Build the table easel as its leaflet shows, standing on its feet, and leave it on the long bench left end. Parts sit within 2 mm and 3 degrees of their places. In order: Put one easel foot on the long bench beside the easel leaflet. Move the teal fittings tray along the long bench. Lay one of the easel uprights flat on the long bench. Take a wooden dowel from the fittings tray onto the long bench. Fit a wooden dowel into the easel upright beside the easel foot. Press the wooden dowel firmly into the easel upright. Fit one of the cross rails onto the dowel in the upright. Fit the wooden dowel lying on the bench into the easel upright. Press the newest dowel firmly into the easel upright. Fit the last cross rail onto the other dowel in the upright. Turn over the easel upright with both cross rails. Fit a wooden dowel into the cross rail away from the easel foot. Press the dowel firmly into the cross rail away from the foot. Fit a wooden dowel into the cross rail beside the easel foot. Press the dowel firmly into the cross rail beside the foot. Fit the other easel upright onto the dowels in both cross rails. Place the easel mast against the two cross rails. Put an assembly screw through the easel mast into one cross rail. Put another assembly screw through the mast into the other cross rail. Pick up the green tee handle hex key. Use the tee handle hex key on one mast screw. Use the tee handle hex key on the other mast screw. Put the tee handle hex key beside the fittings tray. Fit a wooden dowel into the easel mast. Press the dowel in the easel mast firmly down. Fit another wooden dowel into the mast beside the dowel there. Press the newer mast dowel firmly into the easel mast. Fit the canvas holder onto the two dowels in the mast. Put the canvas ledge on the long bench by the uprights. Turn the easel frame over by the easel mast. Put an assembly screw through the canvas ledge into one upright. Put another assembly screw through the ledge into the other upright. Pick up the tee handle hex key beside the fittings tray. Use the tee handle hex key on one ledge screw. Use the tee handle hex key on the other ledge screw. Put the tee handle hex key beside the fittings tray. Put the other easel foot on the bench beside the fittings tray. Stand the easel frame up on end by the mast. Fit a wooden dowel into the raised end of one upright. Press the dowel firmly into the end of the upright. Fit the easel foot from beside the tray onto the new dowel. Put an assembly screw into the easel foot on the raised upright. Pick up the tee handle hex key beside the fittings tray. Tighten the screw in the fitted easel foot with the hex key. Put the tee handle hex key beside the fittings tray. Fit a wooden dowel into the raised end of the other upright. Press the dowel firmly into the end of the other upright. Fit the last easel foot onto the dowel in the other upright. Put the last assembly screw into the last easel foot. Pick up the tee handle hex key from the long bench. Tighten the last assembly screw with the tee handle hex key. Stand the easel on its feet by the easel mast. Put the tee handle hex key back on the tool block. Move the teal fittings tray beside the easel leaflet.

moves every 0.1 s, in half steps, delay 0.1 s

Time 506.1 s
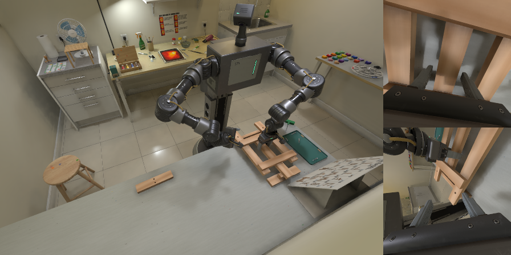C546 R564696418560557556484577439071e468628404 L612726419501600499408500461069e658630448

L509440504500490502500
L525446510501476506500e547464512
Re500498500 L548468517500456512500e573468525
L571488523499436518500e602488543
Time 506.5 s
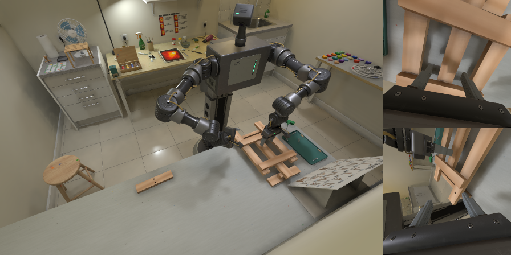C546 R564696418560557556484577439071e468628404 L615715420498600499413498451069e663623449

Re500500500 L586506530500420520500
L592516531500412522500
R500502502500500502500 L594522533500412524500
L594516529500412524500
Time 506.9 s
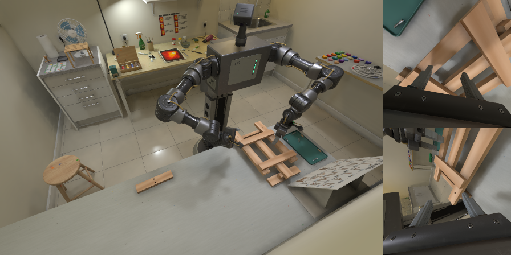C546 R565696418560557556484577439071e468627404 L634717426484598492459486410069e691628464

L596518531500412524500
L598518532500410522500
L596518531498412522500
L594518529498412522500
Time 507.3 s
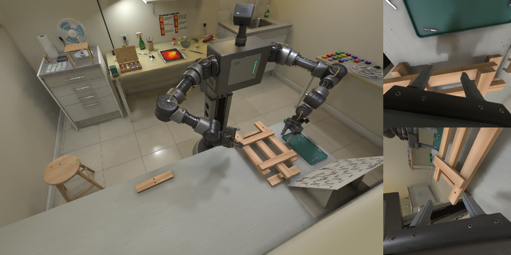C546 R564695418559558556484577438071e468627404 L653720433477595479521484404069e711636487

R500500500 L594518529498412522500
L597518527498412522500
L598520530500414522500e540514607
L594520529498420522500e529510597
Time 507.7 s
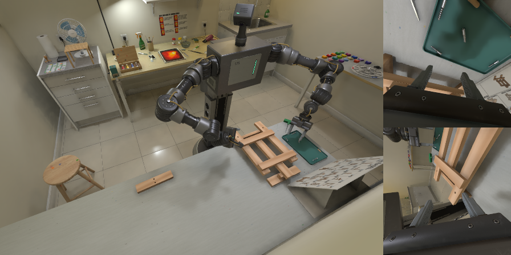C546 R564696418559557556484577438071e468627404 L672724438480592465574491434069e721641509

L579528524499432518500
L560540519500450512500
L535544510499470508500
L515540505
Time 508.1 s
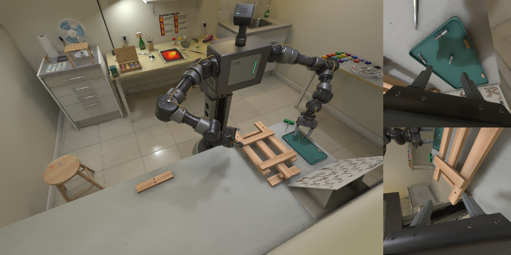C546 R564695418559558556484577438071e468627404 L685731442485590458594499465069e724644521

L506526503
L500512502500500500500
hold
hold
